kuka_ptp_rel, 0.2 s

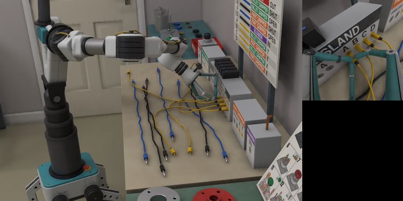R joints 126 66 -132 111 -140 74 59, 632 -502 37, 56 -55 -62, -80 -15 -58, 8, tips 0 -5 162, 12 5 167, -13 4 168. Torso joints 251. Base. Camera -250 -1905 877, 33 83 -45, 91 -40 -6

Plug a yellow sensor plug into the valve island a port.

PTP_REL {A1 -1.50, A2 0.47, A3 2.06, A4 -0.36, A5 -0.21, A6 0.33, A7 -0.95}
GRIP(0.0)
SET_middle({middle_x 1.0, middle_y -0.2, middle_z -0.5})
